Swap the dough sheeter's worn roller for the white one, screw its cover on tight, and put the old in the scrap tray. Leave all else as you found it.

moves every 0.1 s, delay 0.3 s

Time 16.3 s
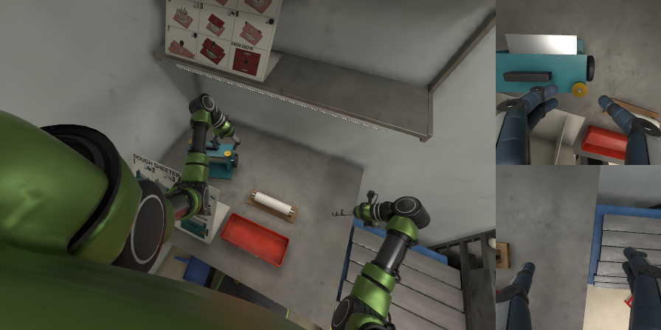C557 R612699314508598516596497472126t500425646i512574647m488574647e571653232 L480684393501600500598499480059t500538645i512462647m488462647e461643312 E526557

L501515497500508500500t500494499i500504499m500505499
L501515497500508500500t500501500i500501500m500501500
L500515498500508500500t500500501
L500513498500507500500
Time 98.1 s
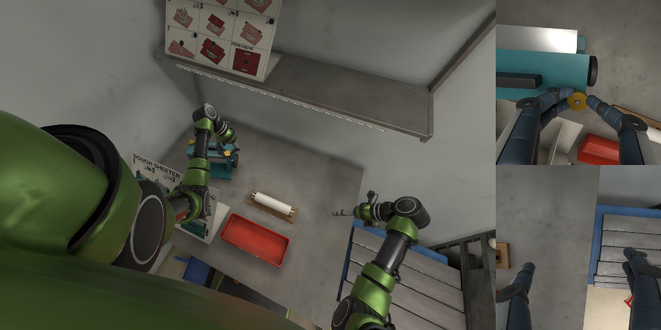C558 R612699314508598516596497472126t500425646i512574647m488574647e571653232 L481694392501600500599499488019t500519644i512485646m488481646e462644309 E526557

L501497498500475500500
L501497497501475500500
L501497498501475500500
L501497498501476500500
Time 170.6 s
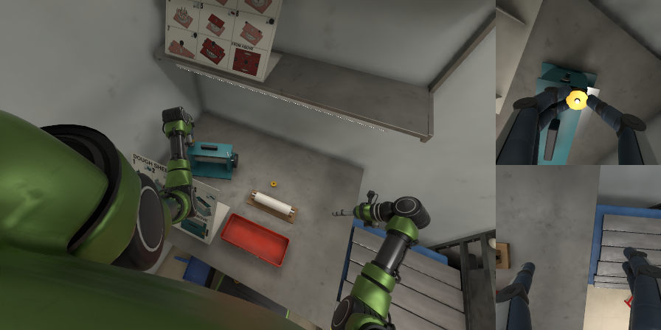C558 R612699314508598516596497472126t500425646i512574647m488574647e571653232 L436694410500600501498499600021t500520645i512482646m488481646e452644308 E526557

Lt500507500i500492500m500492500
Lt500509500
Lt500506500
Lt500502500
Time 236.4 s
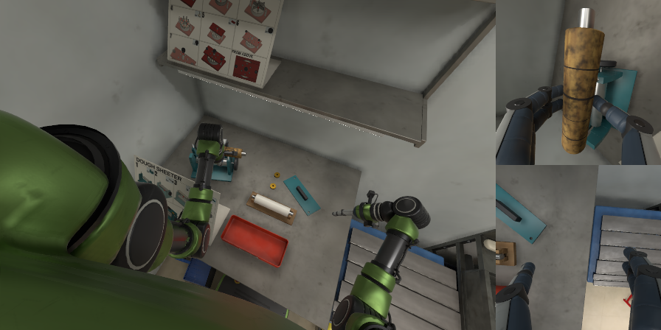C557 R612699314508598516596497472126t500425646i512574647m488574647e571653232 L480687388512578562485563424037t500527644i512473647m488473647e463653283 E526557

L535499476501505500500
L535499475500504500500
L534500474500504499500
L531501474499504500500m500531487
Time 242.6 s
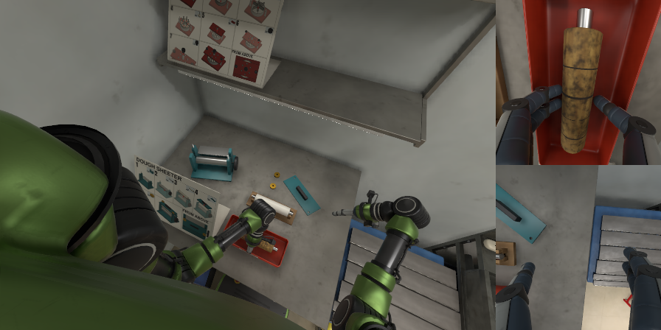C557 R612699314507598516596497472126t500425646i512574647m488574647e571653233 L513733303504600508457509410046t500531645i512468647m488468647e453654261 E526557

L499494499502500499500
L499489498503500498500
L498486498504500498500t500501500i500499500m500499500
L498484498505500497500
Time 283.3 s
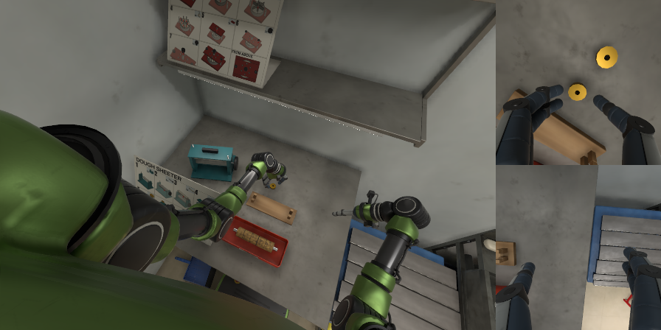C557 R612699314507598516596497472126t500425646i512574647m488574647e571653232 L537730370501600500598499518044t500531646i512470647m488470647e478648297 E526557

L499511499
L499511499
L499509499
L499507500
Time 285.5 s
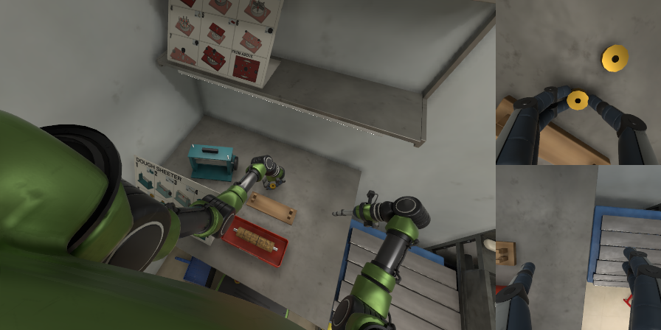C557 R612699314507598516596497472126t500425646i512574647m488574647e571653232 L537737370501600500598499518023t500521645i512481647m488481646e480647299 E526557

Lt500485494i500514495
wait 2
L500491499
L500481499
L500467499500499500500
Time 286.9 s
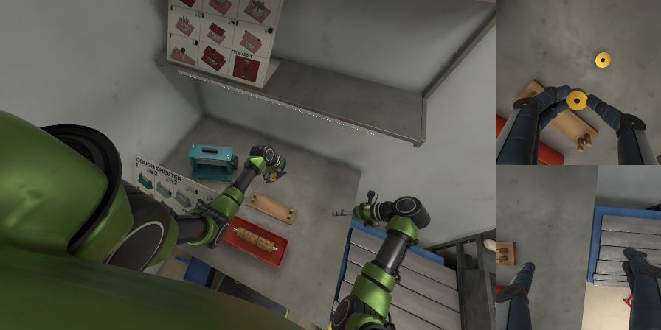C557 R612699314507598516596497472126t500425646i512574647m488574647e571653233 L534714371501600501596498529021t500519644i512481646m488481646e474650291 E526557

L474461509500481501500
L468471512500481501500
L462482515500480500500
L456491517500480500500
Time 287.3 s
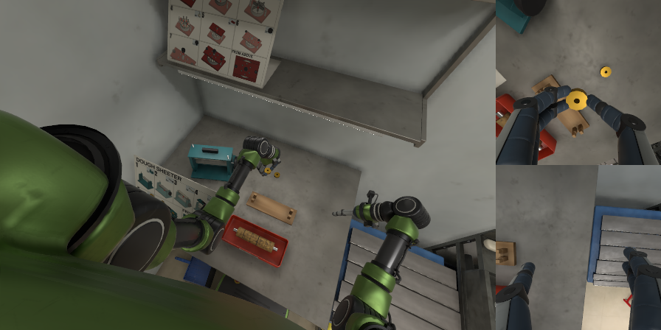C557 R612699314507598516596497472126t500425646i512574647m488574647e571653233 L526699374501600501587499550021t500519644i512481646m488481646e471651289 E526557

L453495518500480500500
L452496518500481501500
L453495518500481500500
L453495518500481500500
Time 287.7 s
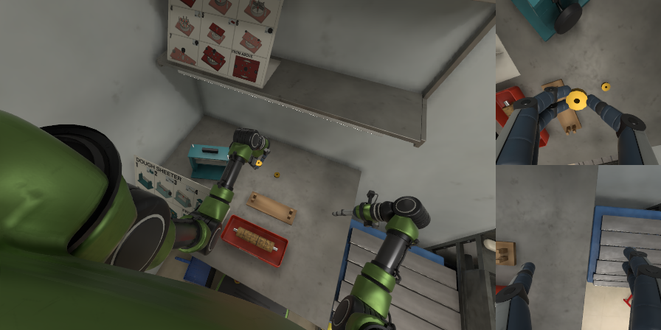C557 R612699314507598516596497472126t500425646i512574647m488574647e571653233 L516693378501600501575499567021t500519644i512481646m488481646e469652288 E526557

L454495518500480500500
L453497517500480501500
L455498516500481501500
L462503513500485501500
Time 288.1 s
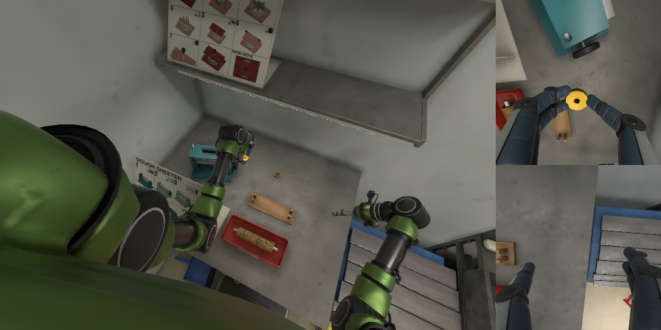C557 R612699314507598516596497472126t500425646i512574647m488574647e571653232 L500692385501600501558499582021t500519644i512481646m488481646e467652289 E526557

L473507510501489501500
L485507505
L493503502501497500500
L498500499500499500500t500486495m500514495
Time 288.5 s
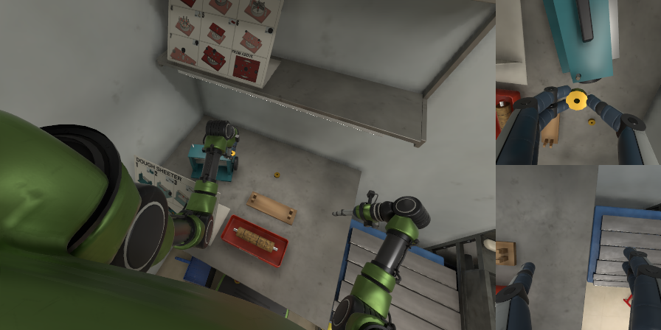C557 R612699314507598516596497472126t500425646i512574647m488574647e571653232 L484692391501600500537499593021t500519644i512481646m488481646e464651291 E526557

hold
hold
hold
L500500499499500501500
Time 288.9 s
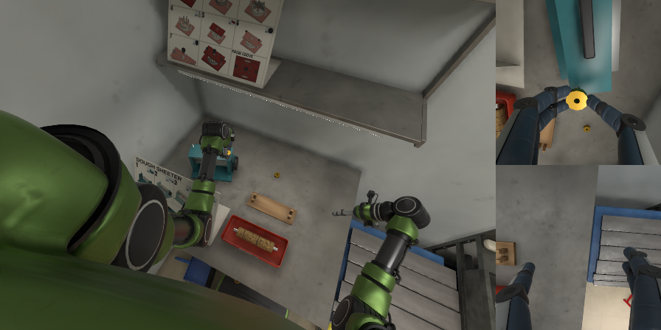C557 R612699314508598516596497472126t500425646i512574647m488574647e571653232 L481694392501600501533499594021t500519645i512481646m488481646e464651291 E526557

L500502499498500502500
L500503499
L500504499
L500504499
L500504499
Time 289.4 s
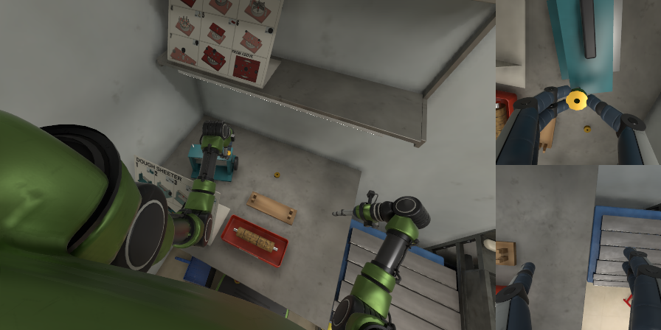C557 R612699314508598516596497472126t500425646i512574647m488574647e571653232 L481694392499600500533500594021t500519645i512481646m488481646e464651292 E526557

L500504499
L500504499
L500503499
L500502499
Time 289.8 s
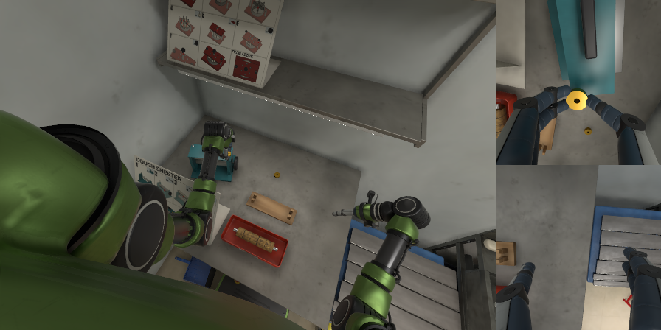C557 R612699314508598516596497472126t500425646i512574647m488574647e571653232 L481696392499600499533501594021t500519645i512481646m488481646e464651292 E526557

hold
hold
hold
L499501499
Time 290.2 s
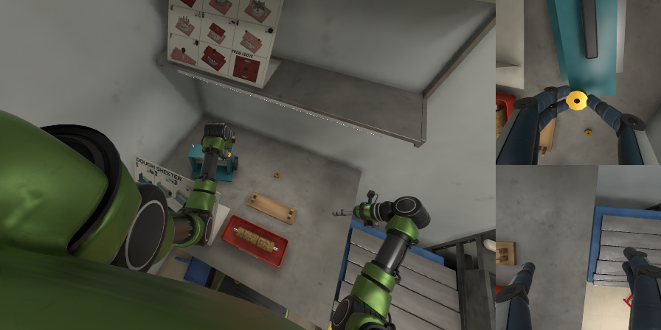C557 R612699314508598516596497472126t500425646i512574647m488574647e571653232 L481697392499600499533502594021t500519645i512481646m488481646e464651292 E526557

L499503499
L499505499
L500505499
L500504499
L500503499
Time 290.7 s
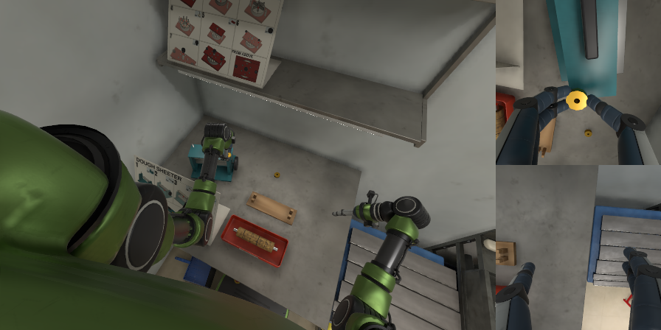C557 R612699314508598516596497472126t500425646i512574647m488574647e571653232 L481698392499600499533501594021t500519645i512481646m488481646e464651292 E526557

L500502499
L500502499
hold
hold
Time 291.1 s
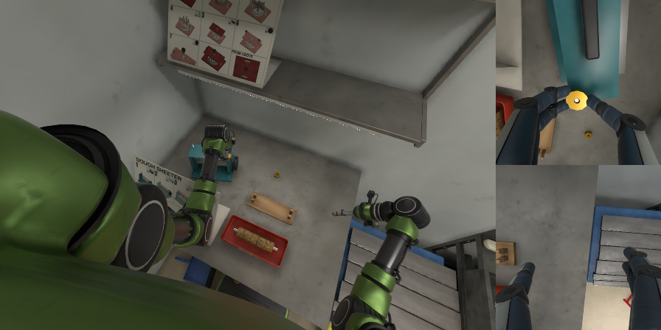C557 R612699314508598516596497472126t500425646i512574647m488574647e571653232 L481700392499600499533502594021t500519645i512481646m488481646e464651292 E526557

hold
L500499499500505499500
L500499499501510499500
L500499499501516499500
L500499499501520500500
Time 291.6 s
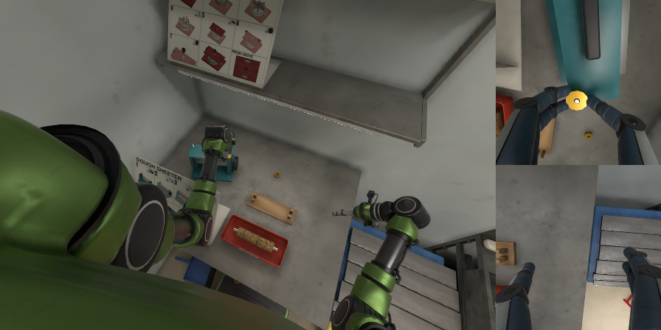C557 R612699314508598516596497472126t500425646i512574647m488574647e571653233 L481700392499600499533502594021t500519645i512481646m488481646e464651292 E526557

L500499499501523500500
L500499499501524499500
L500499499501524499500
L500499499500523499500
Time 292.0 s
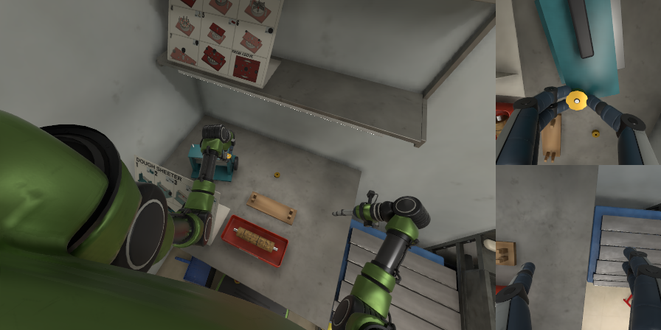C557 R612699314508598516596497472126t500425646i512574647m488574647e571653233 L481700392499600500550501587021t500519645i512481646m488481646e463651293 E526557

L500499499500523499500
L500499499500524499500
L500499499500524499500
L500499499501524499500
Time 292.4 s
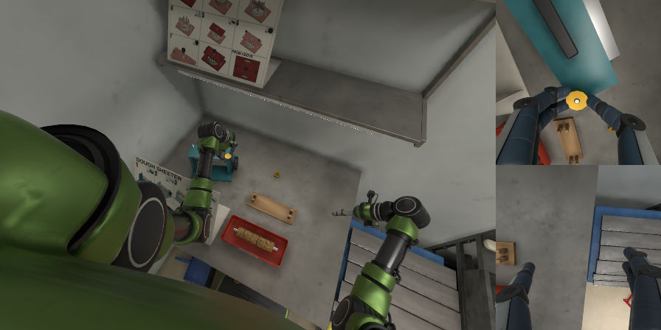C557 R612699314508598516596497472126t500425646i512574647m488574647e571653233 L481700392500600501570500572021t500519645i512481646m488481646e463651294 E526557

L500499499500523499500
L500499499500524500500
L500499499500524500500
L500499499500524500500
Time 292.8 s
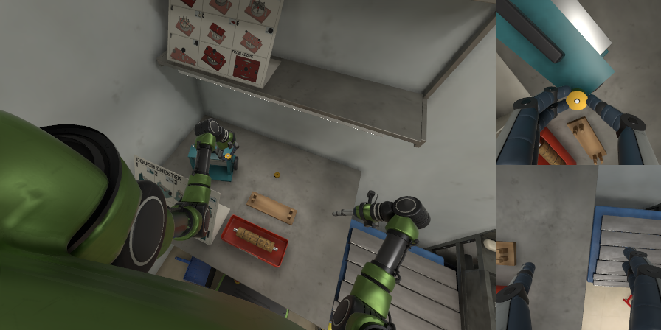C557 R612699314508598516596497472126t500425646i512574647m488574647e571653233 L481700392501600501587499550021t500519645i512481646m488481646e462649298 E526557

L500499499500523500500
L500499499500523500500
L499499499500524500500
L499499499500524499500
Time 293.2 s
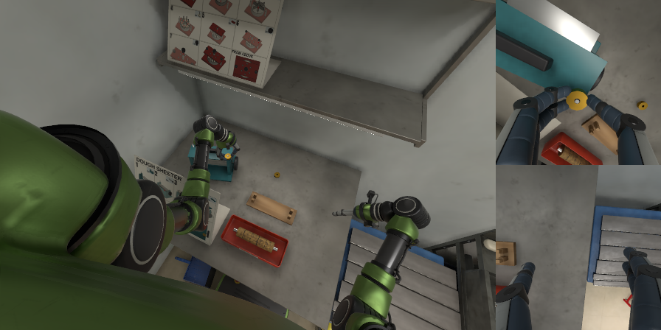C557 R612699314508598516596497472126t500425646i512574647m488574647e571653232 L481700392501600501597499524021t500519645i512481646m488481646e461648302 E526557

L499499499500524499500
L500499499500523500500
L500500499500523500500
L500500499500524500500
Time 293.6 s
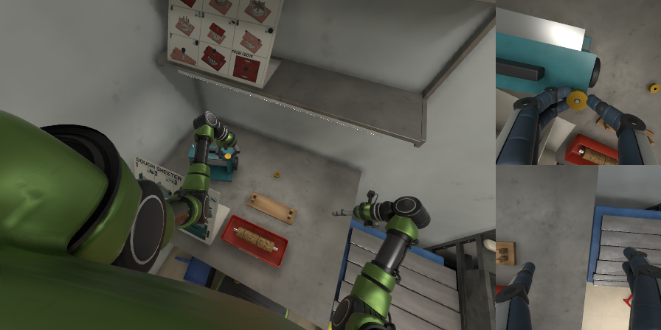C557 R612699314508598516596497472126t500425646i512574647m488574647e571653232 L481700392501600500600499493021t500520645i512481646m488481646e461645308 E526557

L500500499500524500500
L500499499500523500500
L500500499500520500500
L499500499500517500500
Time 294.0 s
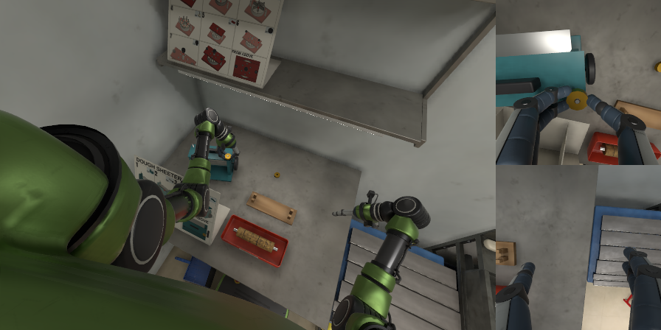C557 R612699314508598516596497472126t500425646i512574647m488574647e571653233 L481701393501600500594499465021t500520645i512482646m488481646e462643312 E526557

L499499499500511500500
hold
hold
hold
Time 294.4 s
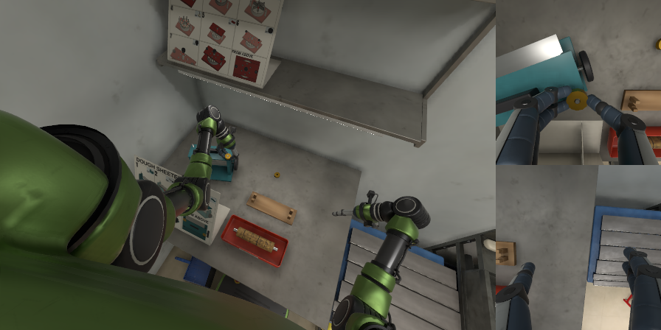C557 R612699314508598516596497472126t500425646i512574647m488574647e571653232 L481701393502600500584499447021t500520645i512482646m488481646e462641315 E526557

L500500499t500489497i500510497m500510497
Lt500496499i500503499m500504499
Lt500501500i500499500m500499500
Lt500502500i500498500m500498500
Lt500503500i500497500m500497500
Lt500504500i500496500m500496500
L500499499t500507500i500491500m500491500
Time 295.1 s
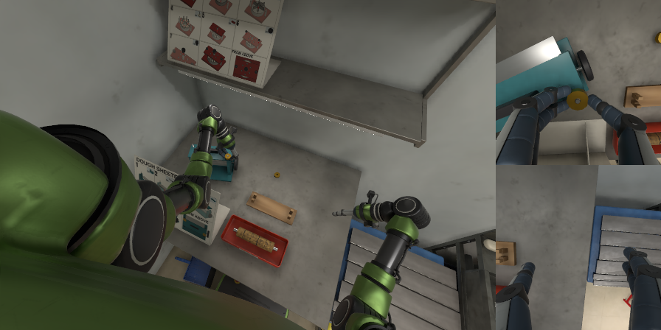C557 R612699314508598516596497472126t500425646i512574647m488574647e571653232 L481700393501600500582499443024t500522645i512481646m488481646e463641316 E526557

Li500493500
Lm500495500
hold
L500499499500499500500
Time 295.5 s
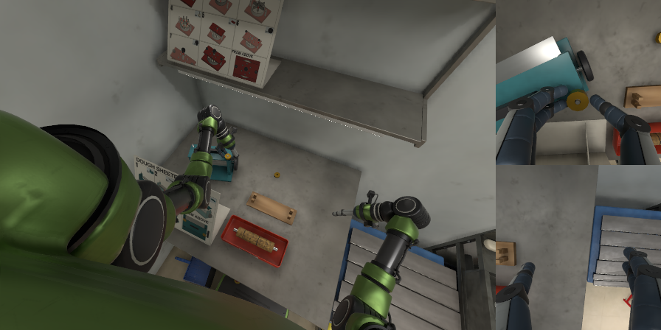C557 R612699314508598516596497472126t500425646i512574647m488574647e571653232 L481701392501600500582499443038t500528645i512473646m488473646e463641316 E526557

L500499499500492500500
L499498500500484500500
L499499500500474500500
L499499499500467500500
L500499498500463500500
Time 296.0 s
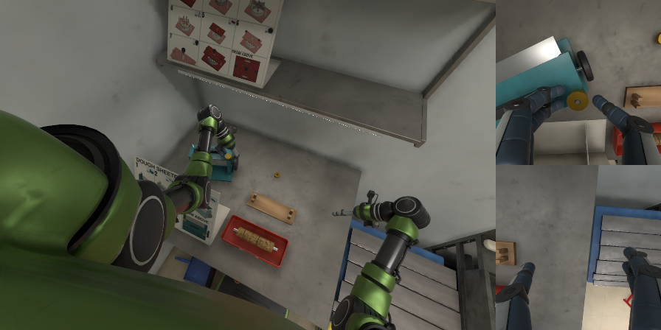C557 R612699314508598516596497472126t500425646i512574647m488574647e571653232 L481701393501600500584499446041t500530645i512471646m488471646e462641315 E526557

L500499498500462500500
L500499499500461500500
L500499499500461500500
L500499499501461500500
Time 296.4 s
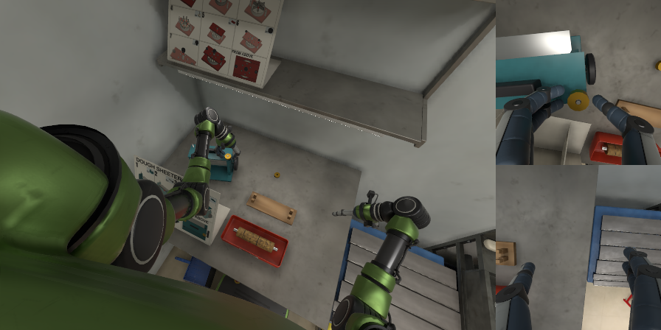C557 R612699314508598516596497472126t500425646i512574647m488574647e571653232 L481700393501600500597499476041t500530645i512471646m488471646e462644310 E526557

L500499499501462500500
L500499498501462500500
L500499498500462500500
L500499498500461500500
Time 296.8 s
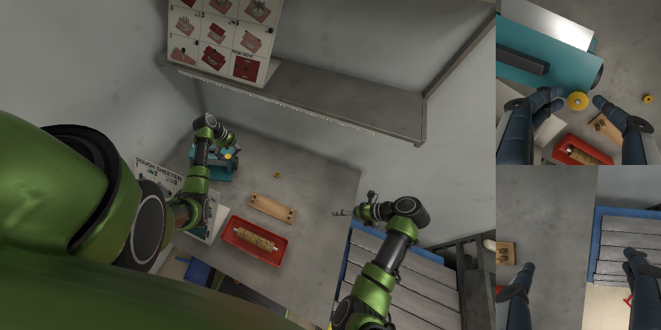C557 R612699314508598516596497472126t500425646i512574647m488574647e571653232 L481700392501600500598499521041t500530645i512471646m488471646e461647303 E526557

L500499499501461500500
L500500499501461500500
L501499499501462500500
L500499500500467500500
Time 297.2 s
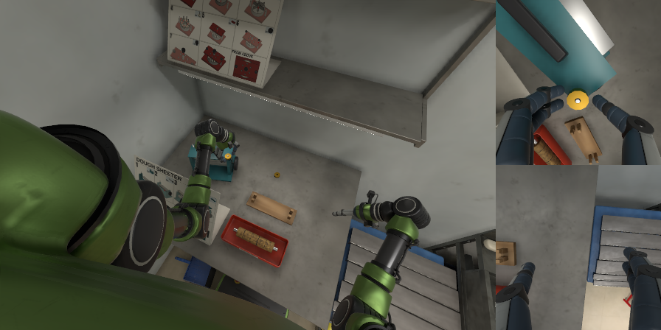C557 R612699314508598516596497472126t500425646i512574647m488574647e571653232 L481700392501600500575500567041t500530645i512471646m488471646e462650294 E526557

L500498500501474500500
L500498500501484500500
L500499499
hold
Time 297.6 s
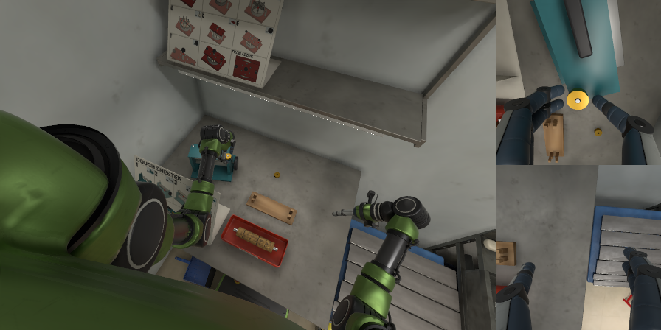C557 R612699314508598516596497472126t500425646i512574647m488574647e571653233 L481700392501600501540499591041t500530645i512471646m488471646e463651291 E526557

hold
hold
hold
hold
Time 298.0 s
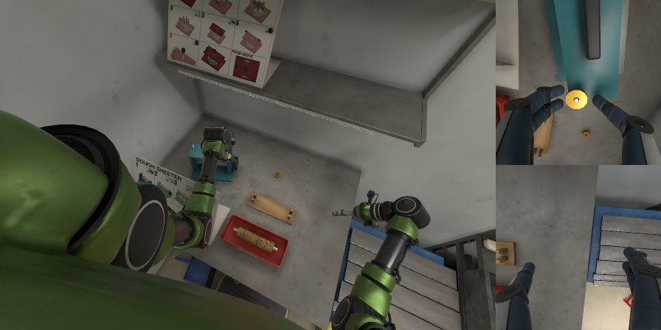C557 R612699314508598516596497472126t500425646i512574647m488574647e571653232 L481700392500600501531499595041t500530645i512471646m488471646e464652290 E526557

hold
L499500498
hold
hold
L500499499
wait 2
Lt500495500i500504500m500504500
hold
Lt500495500i500504500m500504500
Lt500495500i500504500m500504500
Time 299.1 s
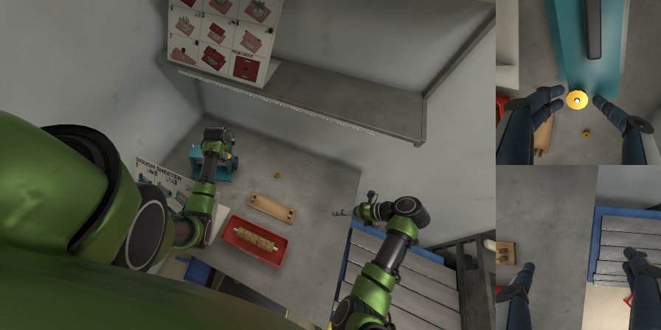C557 R612699314508598516596497472126t500425646i512574647m488574647e571653232 L481700392500600501531499595041t500530645i512471646m488471646e464652290 E526557

Lt500495500i500504500m500504500
Lt500495500i500504500m500504500
Lt500501500i500504500m500504500
Lt500501500i500504500m500504500
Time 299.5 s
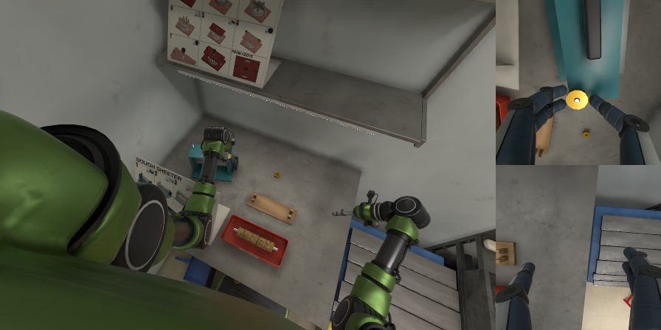C557 R612699314508598516596497472126t500425646i512574647m488574647e571653232 L481700392500600501531499595029t500523645i512476646m488476646e464652290 E526557

Lt500498499i500500501m500499500
Lt500491498i500504499m500504499
Lt500485495i500509497m500509497
Lt500482493i500513495m500513496
L500499498499503500500i500513495
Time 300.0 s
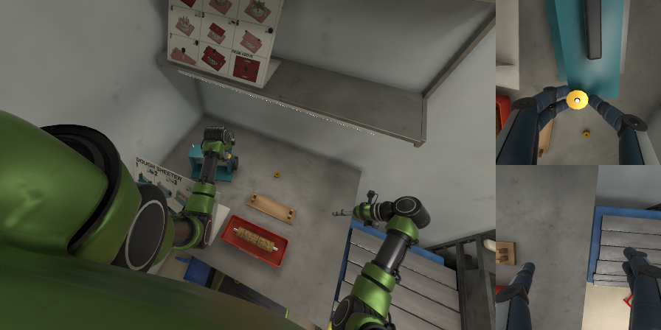C557 R612699314508598516596497472126t500425646i512574647m488574647e571653233 L481700392500600501531499595026t500522645i512479647m488479646e464652290 E526557

L499499498500507500500i500514495m500513496
L499499498500513500500
L500499498500518500500
L500499498500522500500m500512496
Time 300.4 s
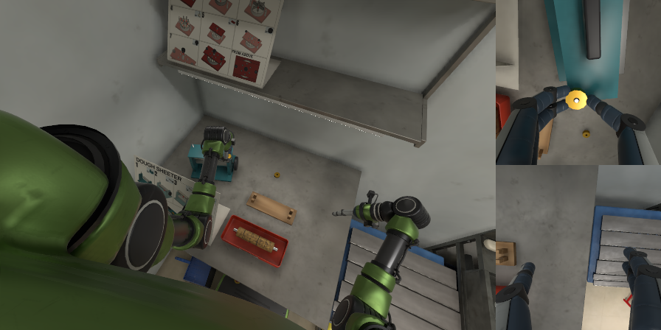C557 R612699314508598516596497472126t500425646i512574647m488574647e571653232 L481700392500600501532499595022t500520645i512480646m488480646e464652290 E526557

L500499498500524500500
L499499498500524500500
L499499499500524500500
L499499499500524500500
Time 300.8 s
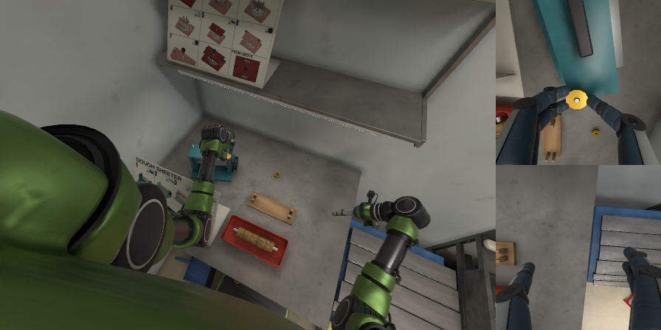C557 R612699314507598516596497472126t500425646i512574647m488574647e571653232 L481700392500600501551499586022t500520645i512480646m488481646e463651292 E526557

L499499498500524500500
L499499499500524500500
L499499499500524500500
L499499499500524499500t500486495i500512496m500509497
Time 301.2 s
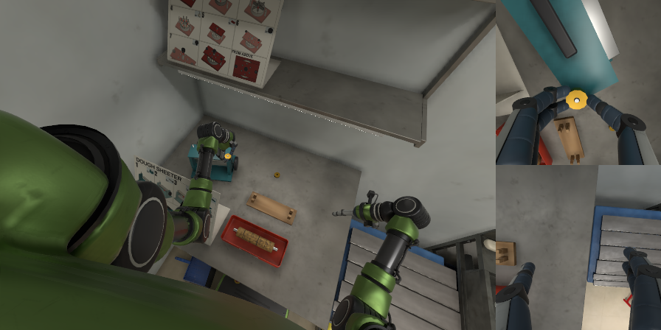C557 R612699314507598516596497472126t500425646i512574647m488574647e571653232 L481700392500600501571499571022t500520645i512480646m488481646e462651294 E526557

L499499499500524499500t500484494i500513495m500511496
L499499499500524500500i500514495
L499499499500524500500
L499499499500524500500
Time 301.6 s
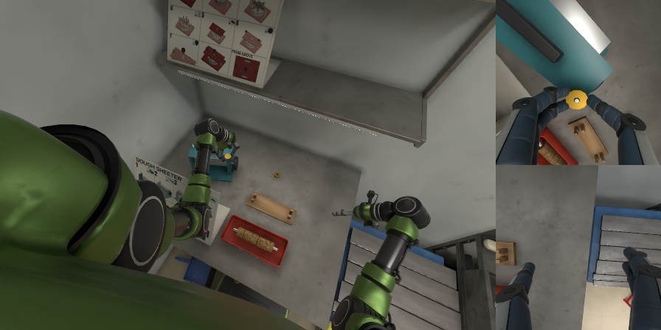C557 R612699314507598516596497472126t500425646i512574647m488574647e571653232 L481700392501600501589499545022t500520645i512480646m488481646e462649299 E526557

L499499499500524500500
L499499499500524500500
L499499499500524500500
L499499499500524500500
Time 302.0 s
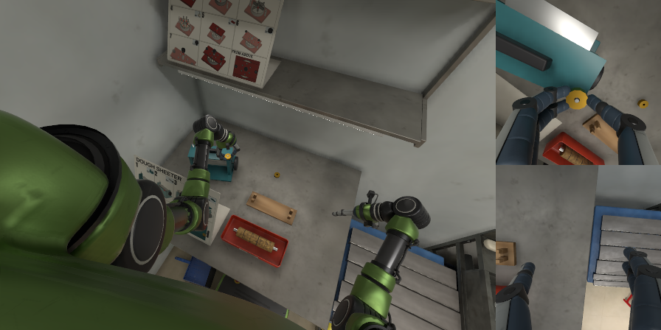C557 R612699314507598516596497472126t500425646i512574647m488574647e571653232 L481700392501600500598499518022t500520645i512480646m488481646e461647303 E526557

L499499499500524500500
L499499499500524500500
L499499500500524500500
L499499500500524500500
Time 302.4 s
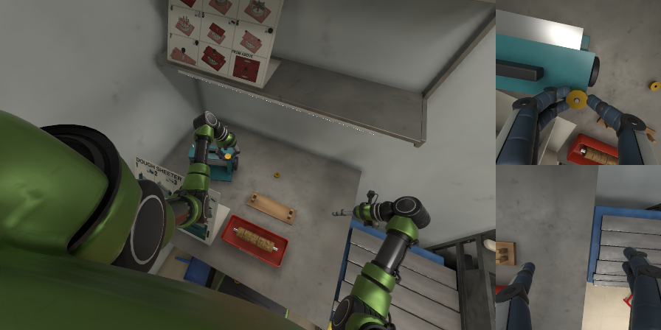C557 R612699314507598516596497472126t500425646i512574647m488574647e571653232 L481700392501600500599499490022t500520645i512480646m488481646e461645308 E526557

L499499500500524500500
L499499500500522500500
L499499500500519500500
L499499500500514500500
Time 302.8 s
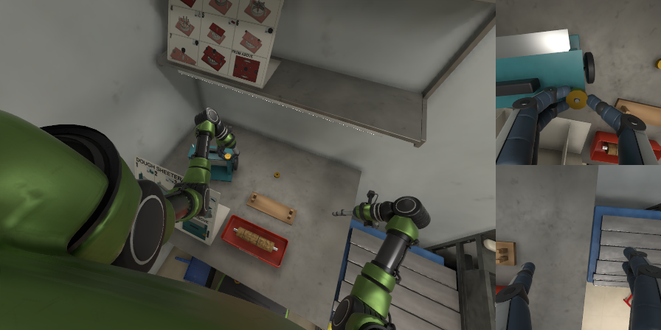C557 R612699314507598516596497472126t500425646i512574647m488574647e571653233 L481700392501600500593499463022t500520645i512480646m488481646e462642313 E526557

hold
hold
hold
hold
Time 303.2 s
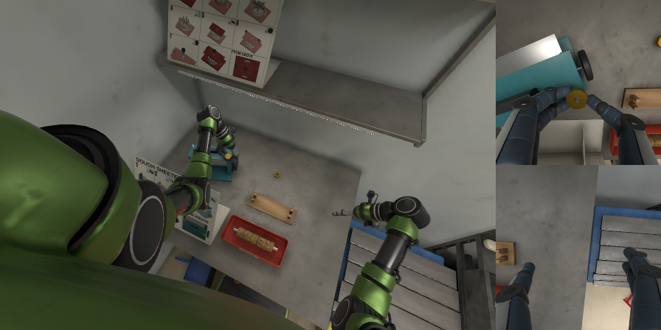C557 R612699314507598516596497472126t500425646i512574647m488574647e571653232 L481700392502600500583499444022t500520645i512480646m488481646e462641316 E526557

Lt500492497i500507498m500506498
Lt500501500i500501500m500501500
Lt500501500i500498500m500498500
Lt500502500i500497500m500497500
L500499499t500502500i500496500m500496500
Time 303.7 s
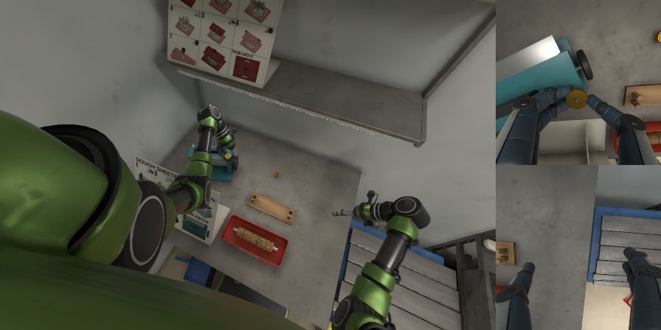C557 R612699314507598516596497472126t500425646i512574647m488574647e571653232 L481700392501600500582499443023t500521645i512480646m488481646e462641316 E526557

Lt500506500i500493500m500493500
Lt500507500i500494500m500493500
hold
Lt500502500
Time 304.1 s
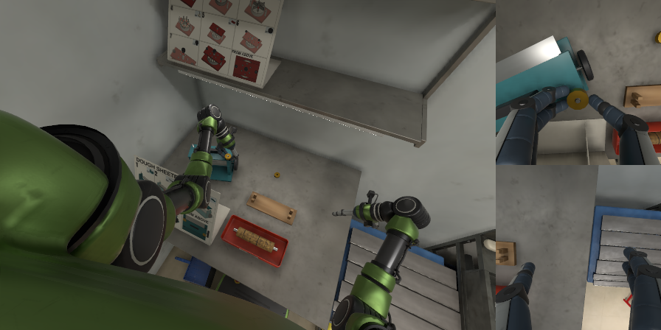C557 R612699314508598516596497472126t500425646i512574647m488574647e571653232 L481700392501600500582499443030t500524645i512477646m488478646e463641316 E526557

Li500499500
L500499499500496500500i500499500
L500499499500489500500
L500499499500479500500
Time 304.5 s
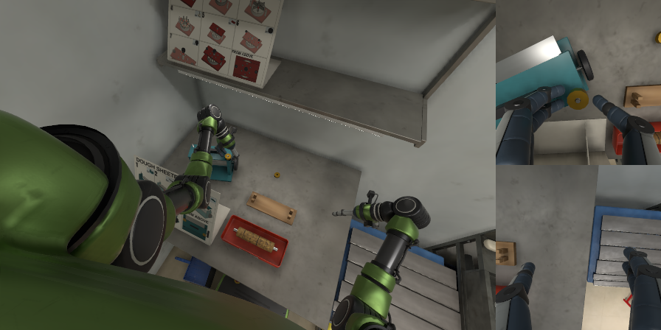C557 R612699314508598516596497472126t500425646i512574647m488574647e571653232 L481700392501600500582499443041t500530645i512472646m488472646e463641316 E526557

L499500499500470500500
L500500499500465500500
L500499499500462500500
L500499499500462500500
